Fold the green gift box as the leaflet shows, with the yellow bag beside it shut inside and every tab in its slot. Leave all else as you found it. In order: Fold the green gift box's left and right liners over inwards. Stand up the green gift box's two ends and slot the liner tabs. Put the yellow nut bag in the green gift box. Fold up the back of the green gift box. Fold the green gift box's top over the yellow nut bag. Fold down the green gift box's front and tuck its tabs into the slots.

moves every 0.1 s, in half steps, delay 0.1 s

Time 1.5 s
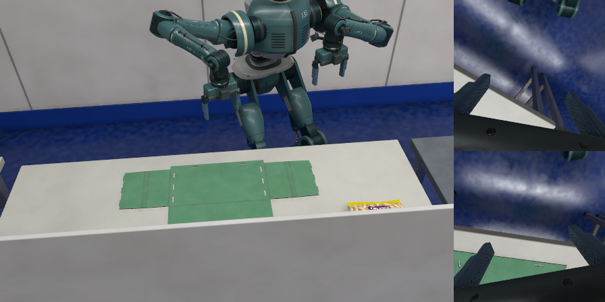C542 R481752584500600500590500543110e429689638 L579738611500600500591500542110e634715652

hold
B500499499
B500496497
B501492495
B501488492
B501484490
B502481487
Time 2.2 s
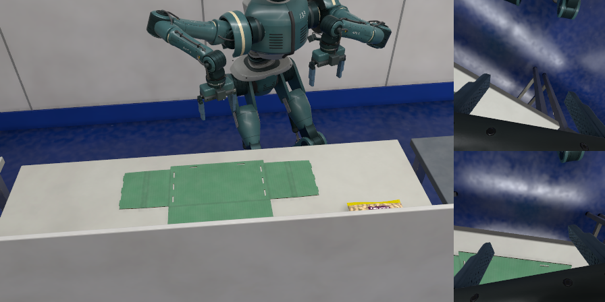C542 R476752583500600500591500542110e425689638 L575738609500600500591500541110e631715650

B502477485
B502474483
B502471481
B503469479
B503467478
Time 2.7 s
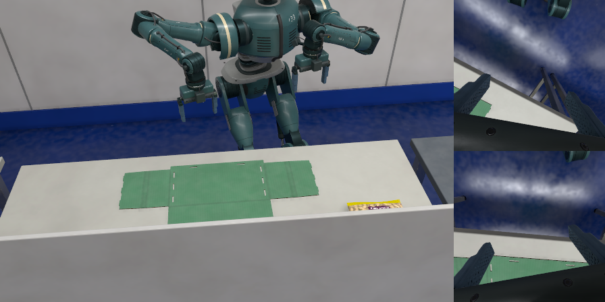C542 R458752581500600500593500536110e410689639 L558738601500600500594500535110e616715638

B502465477
B502463476
B503462475
B503462474
B503462474
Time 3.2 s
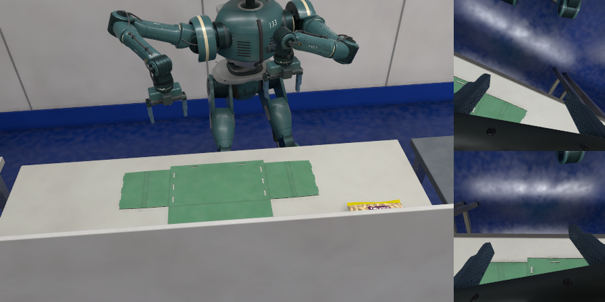C542 R430752580500600500596500528110e388689641 L531738590500600500596500527110e592715622

B503462475
B503462475
B502463476
B502465477
B502467478
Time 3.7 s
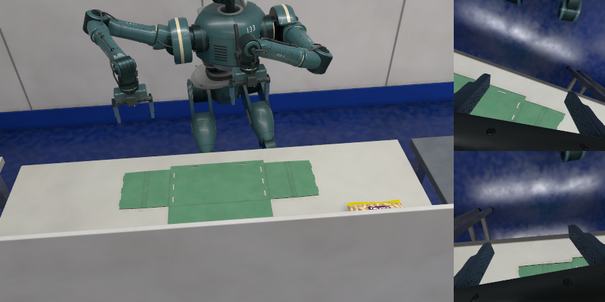C542 R400752581500600500598500518110e364689647 L502738582500600500598500517110e566715608

B503469479
B503471480
B502474482
B501477485
B501480487
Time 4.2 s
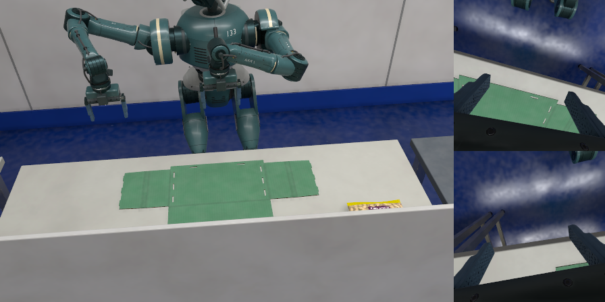C542 R376752584500600500599500511110e345689652 L478738577500600500600500510110e543715598

B502484489
B502488492
B501492495
B500495497
hold
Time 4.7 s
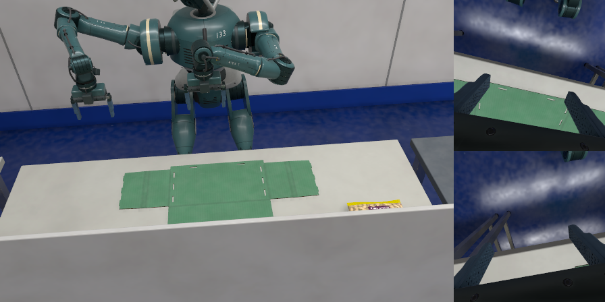C542 R364752586500600500600500507110e336689655 L466738575500600500600500506110e532715594

hold
hold
hold
R497502497498502499500
R494502492494508498500e493516505
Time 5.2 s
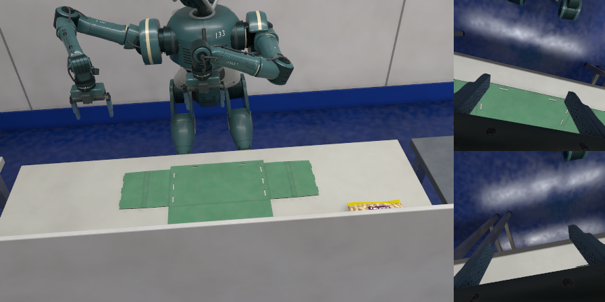C542 R364752586500600500600500507110e336689656 L466738575500600500600500506110e532715594

R490504484490512496500e489528506
R486508477488516495500e485538508
R485510471485520493500e485546505
R486514464482524490500e483558504
R488516455481528489500e484568497
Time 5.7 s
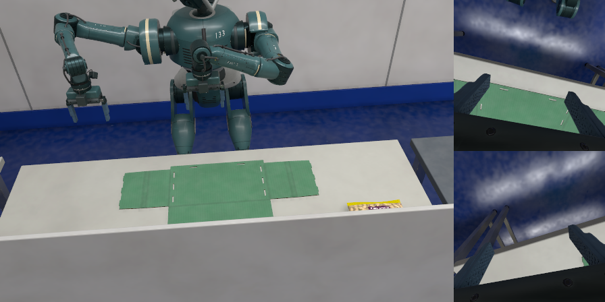C542 R361753581504599490600496495110e333697657 L466738575500600500600500506110e532715594

R493518447481530486500e486578488
R501518438480530483500e490586478
R512518428479530482500e497590470
R523518422480530480500e504586459
R534518415483532480500e515582444
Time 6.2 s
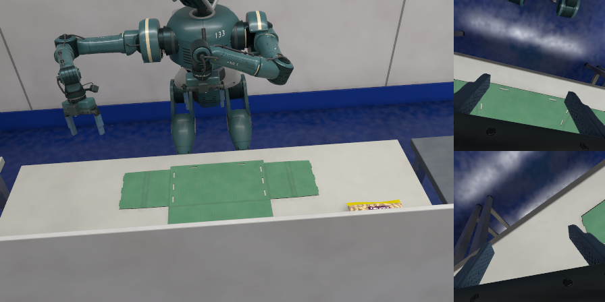C542 R360758566513594470593477470110e330719653 L466738575500600500600500506110e532715594

R548514412487532481500e524574430
R559514414491530479500e533566423
R569510414496530480500e542556415
R578508419500530484500e552546410
R586502426503530487500e559532408
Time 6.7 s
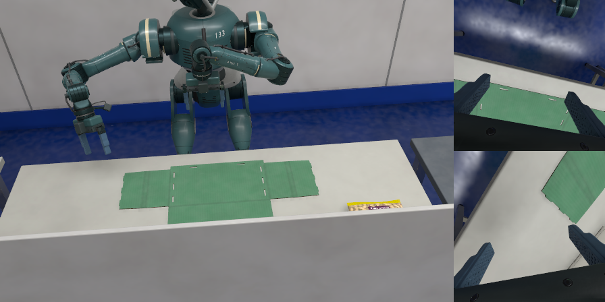C542 R374762543520588457574457448110e338739633 L466738575500600500600500506110e532715594

R592496434505528491500e565520410
R594490438505526494500e569510414
R593482445503526497500e570496420
R590474454501524498500e569490430
R587468461499520502500e567482439
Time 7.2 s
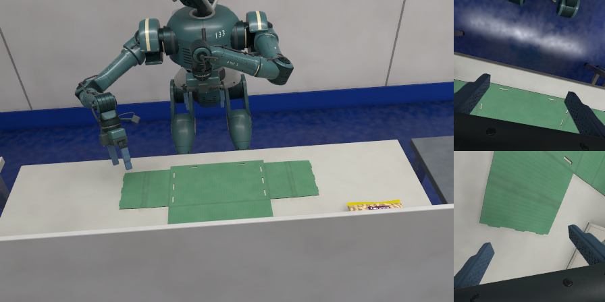C542 R399760525516588456554455429110e356743609 L466738575500600500600500506110e532715594

R579466468497518503500e562478448
R568466474495516503500e554474457
R557470480495514503500
R546474487496512502500
R533480492496508502500
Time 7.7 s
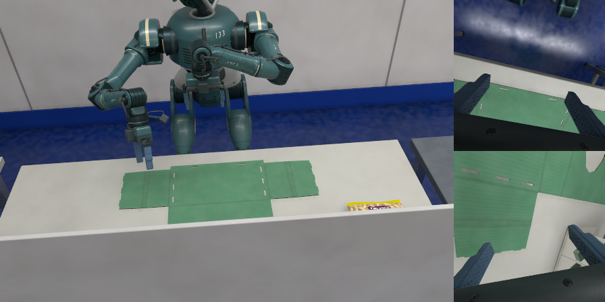C542 R419751518506587452543454422110e373737596 L466738575500600500600500506110e532715594

R521486494496504502500
hold
hold
hold
hold
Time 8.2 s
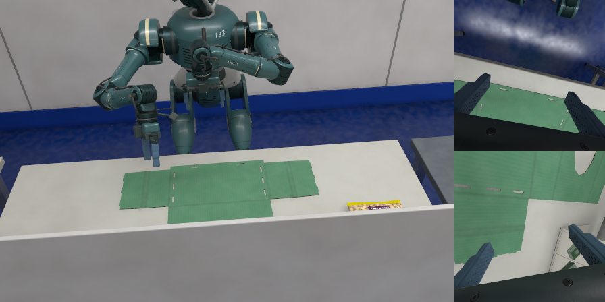C542 R424748516503586450540453421110e377735593 L466738575500600500600500506110e532715594

R501500493500502500460 L514500481497492503460e519490503
R502500486500504497460 L529500461496484505460e540474509
R503502481500504497460 L544502443492476506460e550466512
R501502477498506496460 L552504431489472509460e562456520
R502504470498508496460 L564506415488464511460e564460524
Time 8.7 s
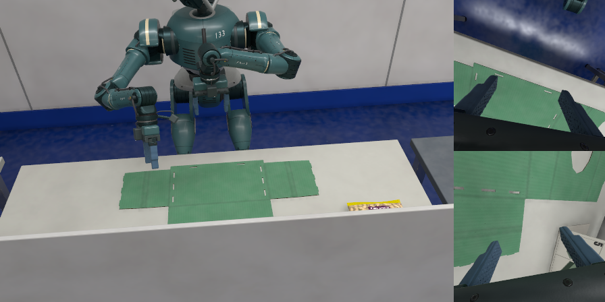C542 R424749513503586450537452420082e379735592 L473739566496600495598504519086e539711595

R503506466498508496460 L573508404487458512460e554482520
R502510462497508495460 L579514394484452515460e549510516
R500514460495510493500 L584520388481448515465e543522514
R502518462495510493500 L585528391481446515500e530528508
R503522463498510493500 L580532392481446515500e522534506
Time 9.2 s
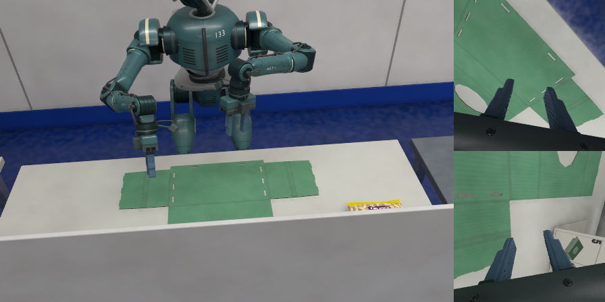C542 R425751503504585447527448419037e384734590 L494742539489597478580522556041e552708600

R502524464498510493500 L577538397481446515500e514532505
R502524467495510493500e518500495 L573542401481446515500
R501528469497512495500 L568544410483446514500
R502528470497510495500 L561544418483450514500
R503532476497508495500 L552548428484454512500
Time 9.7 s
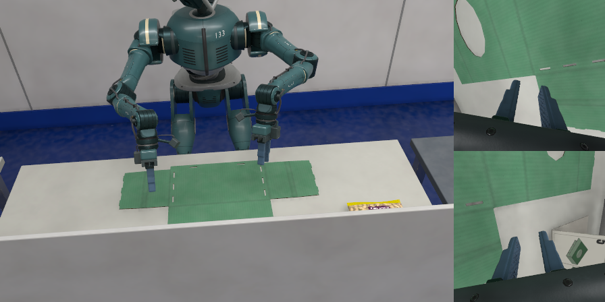C542 R425758494504584445516446418029e391734588 L514753513492590458539542582028e555715601

R500530479497508495500 L544546437484458512500
R499526483498508496500 L535542448486464509500
R502524486498506496500 L530538457489470509500
R502520489498504496500 L522532466491474508500
R499518492500504497500 L518526473492478506500
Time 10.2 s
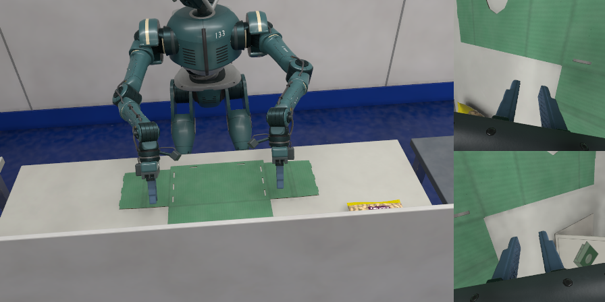C542 R426766489504583444508444418029e396735588 L526764498500584446505554584028e551722599

R501512493498502499500 L511520481493486505500
R501508496498502499500 L509514487495490503500
R500506497 L502508494499494502500
L498504499
hold
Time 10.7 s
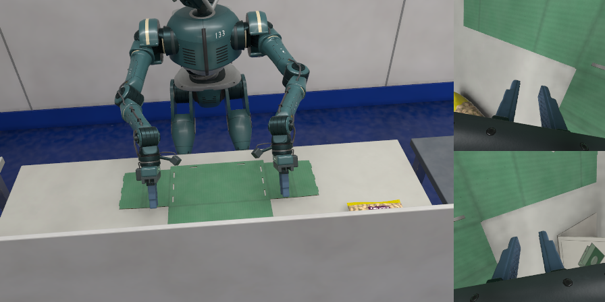C542 R426769487504582443505443418029e398736588 L528768494504582443494557582028e548725598

L500500500
R500500503 L499502502
R501512514 L499514510
R502526525 L500528518
R501536520 L498538514
R499538507 L499538507
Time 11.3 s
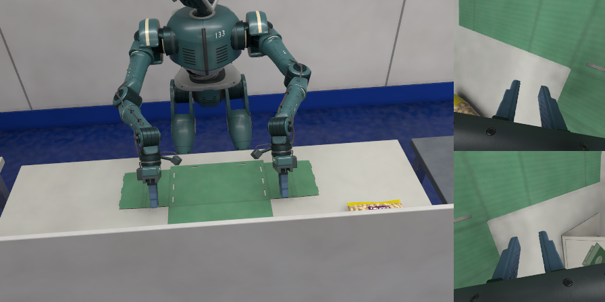C542 R426771490504582443505443418029e395740589 L528771496504582443495557582028e550727599

R500534503 L499534502
R500526503 L500524500
R500518500 L500518500
R501514498 L500514500
R501512498
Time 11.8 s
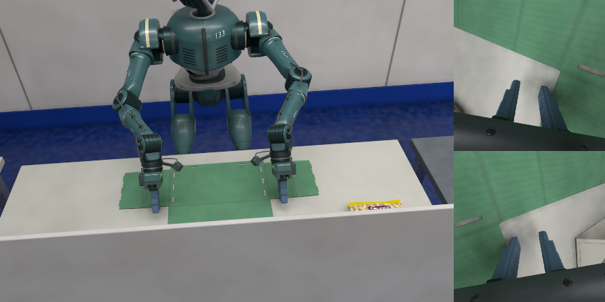C542 R426778491504582443505443418029e394744591 L528779497504582443495557582028e550731600

hold
hold
R501508508 L499506507
R500504518 L498504517
R499504531 L498504533
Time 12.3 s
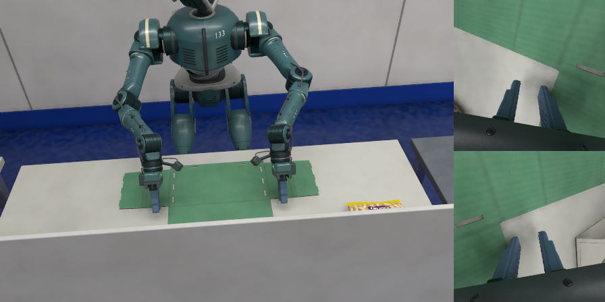C542 R426778492504582443505443418028e393744591 L528779498504582442495558581028e551731600

R499504541e461516517 L499504541e544496520
R498504548 L499504550
R497506556 L497504556
R496504560 L497504558
R497504561 L498504560
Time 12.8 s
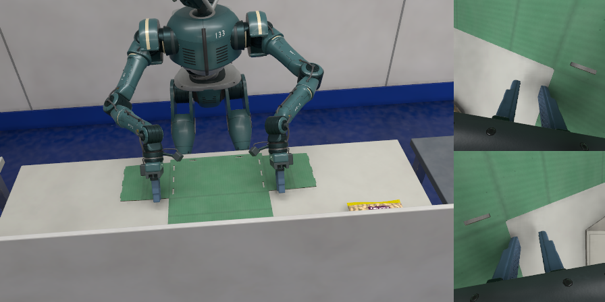C542 R425778504504582442505442419028e383749595 L527779510504582442495558582028e562731606

R498504557 L498504557
R498504554 L498504554e533494523
R497506546503500500500 L497504546
R497506537e476504516 L497504537
R498506527 L499504526
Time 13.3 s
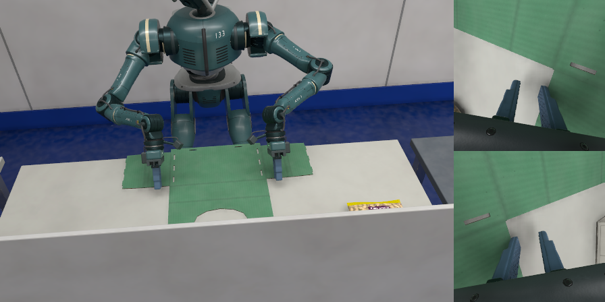C542 R424778518504582442505442419028e374754602 L526779524504582443495558582028e572731613

R498502517500500500500 L500500518500500500500
R496484505493500499500 L503484505490500499500
R493466499482500500500 L508464497480500499500
R484454515469500499500 L515454516469500499500
R472458544460500497500 L523456547460500497500
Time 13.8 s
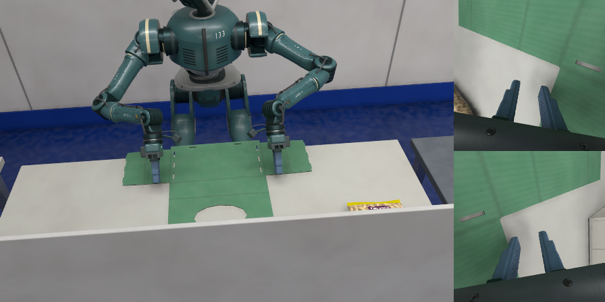C542 R423774521504576435505435424029e369754605 L527774527504575435495566575028e576730617

R463464573453500496500 L529464576453500496500
R458474588450500496500e411504605 L532474591450500496500e561534606
R467486575462500498500e431496588 L524486576460500500500e543538591
R479496551474500499500e458494564 L516496554472500499500e526526562
R483504538480500499500 L511502539480500499500e515524550
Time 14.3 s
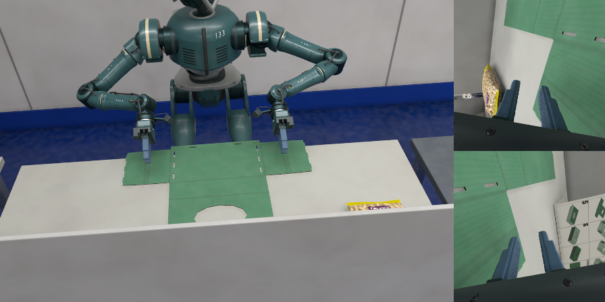C542 R414766540506545411503411455029e349756626 L534767547506545411497589545028e590736639

R483504538480500499500 L513504537480500499500e509536553
R483504538480500499500 L513504540480500499500e506548563
R483504538482500500500 L513504540483500498500e500550567
R484504539483500498500 L511506539483500498500e496548568
R484506539483500498500e485498548 L510508540483500498500e492548573
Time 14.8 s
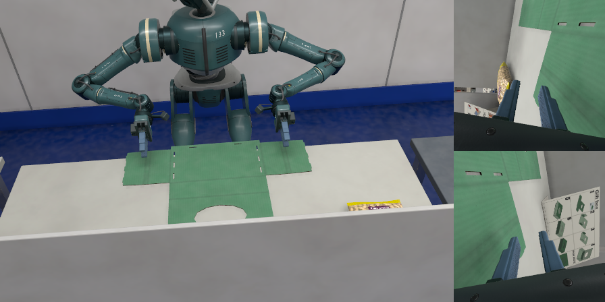C542 R409767550506529404502404472029e342754640 L537768557506528404498596528028e592746655

R486508541484500500500e494518559 L510508543483500498500e487550579
R486506541484500500500e504536575 L510508543484500500500e480550584
R483508544483502498500e516546591 L510510543484500500500e471550591
R482512551484502500500e526550610 L509514550484500500500e458552604
R483518556484502500500e543552627 L511518557484500500500e439554619
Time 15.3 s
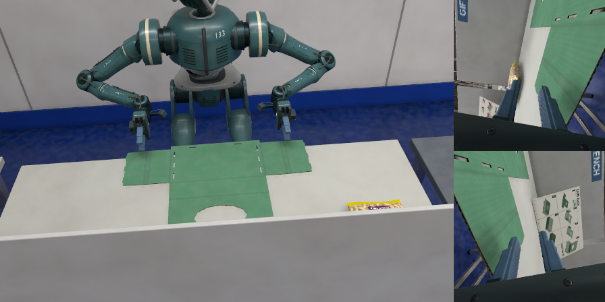C542 R405769562507513401500401487029e340759658 L539770569506513401499599513028e588758677

R483522556484502500500e565554642 L511520557484498500500e415558628
R486530546487500499500e595558641 L509530548486498498500e388562620
R488540535489500501500e630562631 L508542536487500499500e358566605
R493544520e626552593 L506544521493500499500e365556570
R498540506e597538547 L503540505e400540532
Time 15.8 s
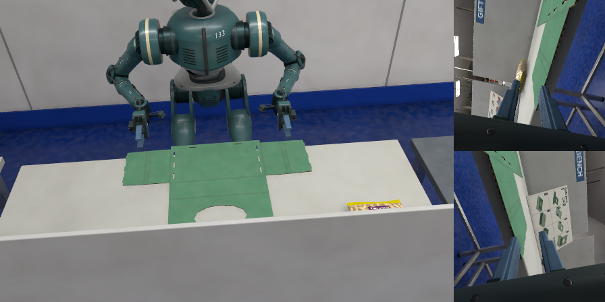C542 R401777574506501400500400499029e361774694 L542778582506501400500600501028e562774707

R501526496e554522518 L500524497
Re520508504 L500510497
Re503502500
Re497500500
Re497500500
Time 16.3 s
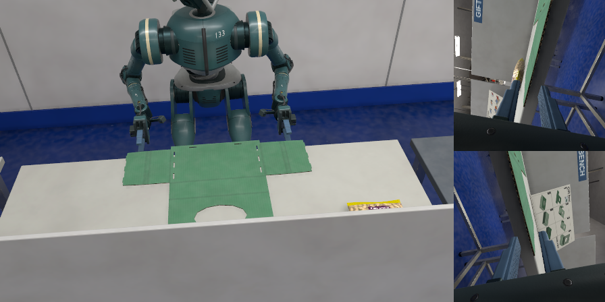C542 R401781573507501400500400499029e375779700 L542782582506500400500600500028e548780711

Re498500499
L500500500
R500500494 L498502499
R496502486 L497504495500498500500
R497502476e501514477 L497504482e489516482
R499502465500498500500e502520467 L500502466e500520466
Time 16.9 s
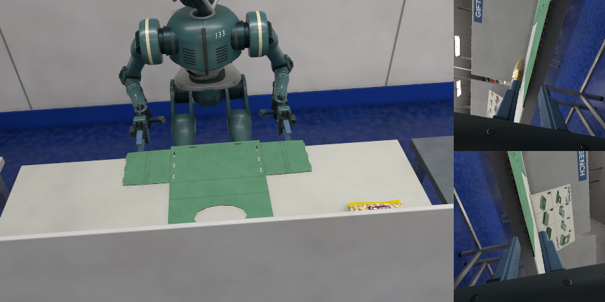C542 R401781572507501400500400499029e374780699 L542783581507500400500600500028e548780711

R502500462e497518460 L502502462
R502500467e493512465 L502500467
R501500480e496506478 L503500481
Re497502492
hold
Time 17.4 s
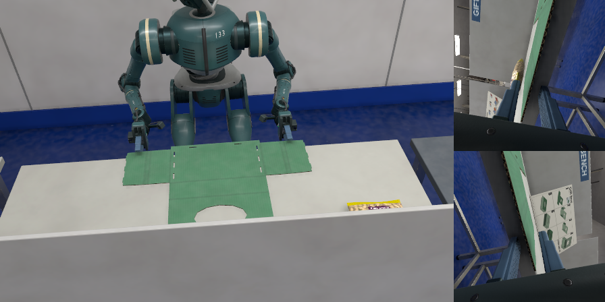C542 R401781564507501400500400499029e374784690 L542783573507500400500600500028e550784702

hold
R500500500500500500471 L500500500500500500472
hold
hold
hold
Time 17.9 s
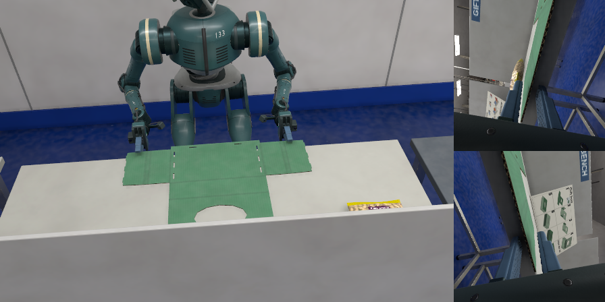C542 R401781564507501400500400499020e373784690 L542783573507500400500600500017e550784702

hold
hold
hold
R502498501499500507500 L498498499501500493500e494502500
R502492501500500516500 L498492499502500483500e498502499
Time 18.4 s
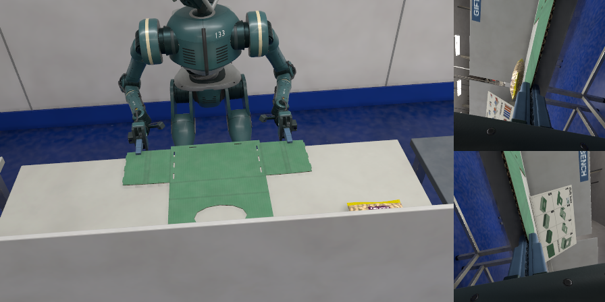C542 R401781564507500400500400500002e374784690 L542782573507500400500600500002e550784702

R502484501499500528500e480494493 L497484500502500470500e514496496
R503476500497500543500e475492489 L494476500503500457500e531490492
R506468500497500558500e453480478 L493468499503500444500e551480484
R510464501496500568500e432470465 L490462499504500432500e573468474
R515460498495498575500 L484460497503500423500e586460459
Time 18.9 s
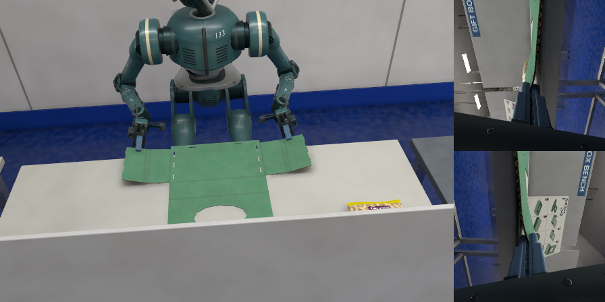C542 R401776564507500400532405502002e367781687 L542778573507500400532595502002e556782701

R519458493494498583500 L480458493506500417500e585456444
R525460490495498585500 L476460487505500415500e575458432
R527464487495498585500 L473464482507500413500
R533468484495498585500 L472468481507500413500
R536472481495498588500 L470472479507500413500
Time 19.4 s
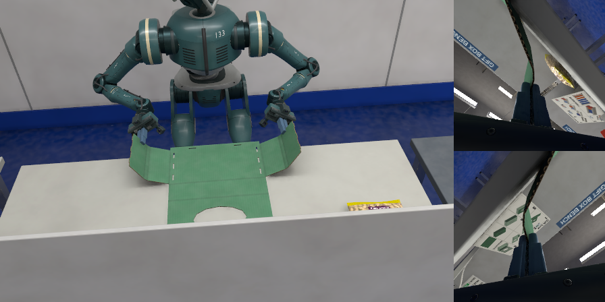C542 R407766562506501400588453505002e350772670 L536767571508499400588546506002e576772686

R537476479493496587500e491488426 L469478475508500414500e520486425
R537480479493496587500e497490431 L467482474510500413500e512490425
R538484480493496587500e507498437 L467488477510498413500e501496432
R541486483490496587500e512500444 L467492477508498412500e494500437
R540494482490496587500e513500448 L469498475507498413500e490504438
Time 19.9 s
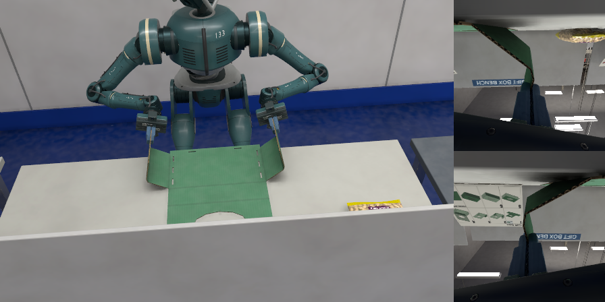C542 R417761557506502400595532506002e350770650 L527761564506499400595468506002e580769668

R538500480493494587500e514498451 L469502475508496414500e486504440
R537506482493494587500e513496455 L471508475508496414500
R536510483493494587500e513494458 L471510475507496413500
R534514485493494587500e510490461 L474514475507496413500
R532516485493494587500 L476516476507496413500
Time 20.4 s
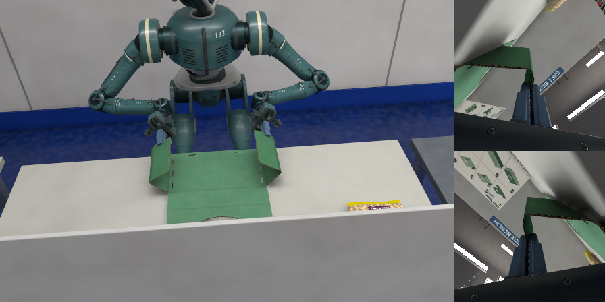C542 R426761552505501400542591503002e356771636 L518762558506500400542409503002e578769653

R527520487495494585500 L480518480505496415500
R525522493496494587500 L482518484505496415500
R520522496496494587500 L484518488504498413500
R516520500496494587500e494478476 L488518492504498413500
R511516502497494585500 L494514495504498416500
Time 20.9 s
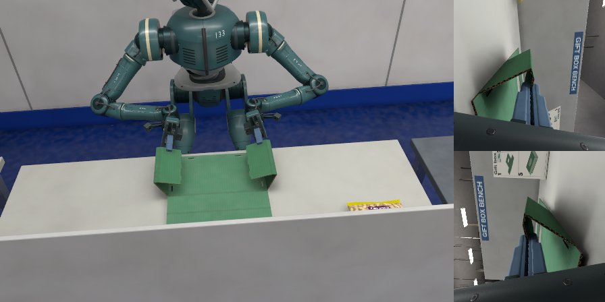C542 R433766548505500400464593498002e359769628 L512766554506500400464407498002e576767644

R509514502497494582500 L497510497504498419500e500484473
R510512504497494577500 L494506498505498422500e497486473
R512508505498494572500 L490504496505498427500
R514502505498496567500 L487502497502498433500
R513502503496496565500 L490502496502498433500
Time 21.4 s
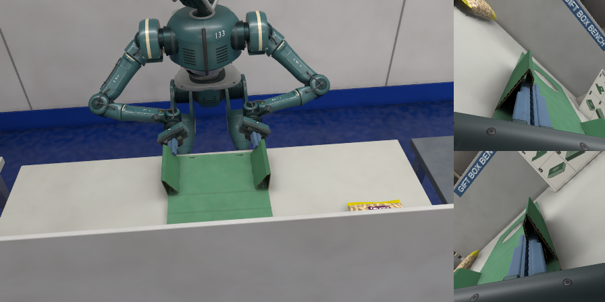C542 R435769548506500400411545495002e360765621 L510769553506501400411455494002e576764638

R511502502498496560500 L493504496504496440500
R507502501499496550500 L494504498505496451500e493490478
R507502501500496534500 L497506497506496466500
R504500501501496520500 L500506497504498477500
R503500503501496508500
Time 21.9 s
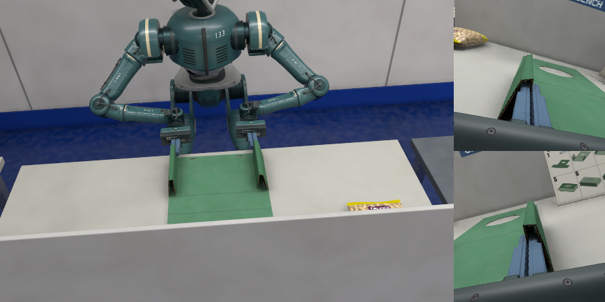C542 R438769549506500400400500494002e362763618 L507769553506499400400498494002e574761633

hold
L504506498504496495500
R502500501
hold
R502498501501496493540e496492499 L505506497502498504540
R499496502504498469540 L511504496502498528540
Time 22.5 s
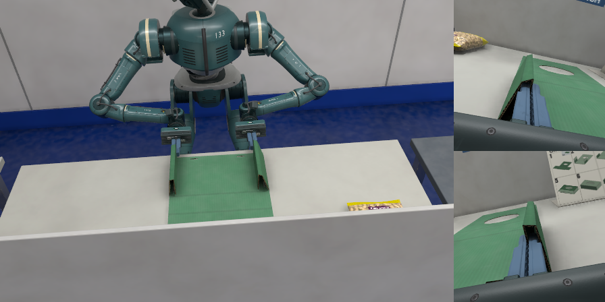C542 R438769549506500400400497494002e362763617 L507769553506499400400502494002e575761633

R494492500505500446540 L515496495499500552540
R487490499504500432540 L514490499496500568540
R484488500503500423540 L514488502497500577540
R487486499505500422540 L513484501495500578540
R490484499505500422536e493508518 L513482501495500578540e504508517
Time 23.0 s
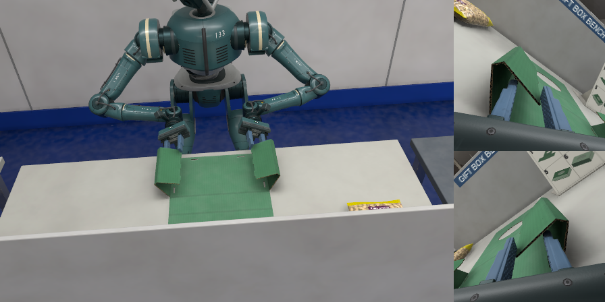C542 R436767549506500400411546495044e360765621 L511767552506500400411454495040e576763638

R490482499505500422500e494508516 L510482501495500578500e502506515
R490482499505502422500e497512519 L507480501497500577500
R490480499505502422500e501516520 L507482501497500577500
R493482502503500423500e501516520 L506482502495500578500
R493484508502500425500e502518523 L506484508497500577500
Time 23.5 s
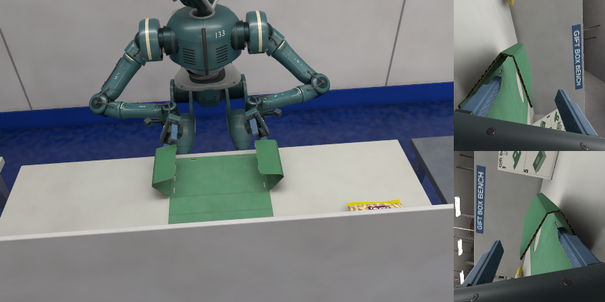C542 R433762549506501400466594499080e359768627 L514762553506500400465406498080e577766643

R494486516505502427500e502520525 L505486515498500572500
R492486527509502431500e502518528 L505486528501498569500
R492484533514504432500e502516525 L504484535507496568500
R491480532524506430500e507514514 L505480534516494570500
R492480525527506441500 L506482527521494561500
